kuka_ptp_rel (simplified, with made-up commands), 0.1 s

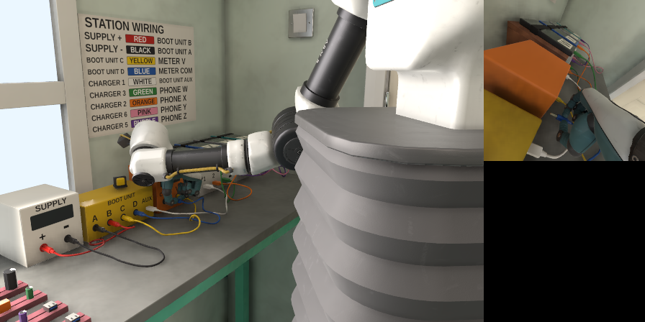R joints 12 22 71 -19 -100 121, 355 -525 29, 5 -16 -99, -61 -79 10, 0, tips 18 35 106, 19 55 109, 7 45 64, -10 43 57, -21 41 52. Torso joints 433. Base. Camera 245 434 361, -5 -97 -23, -100 5 0

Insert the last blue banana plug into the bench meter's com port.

PTP_REL {A1 0.91, A2 -0.23, A3 -1.88, A4 -0.21, A5 0.58, A6 0.43}
GRIP(0.5)
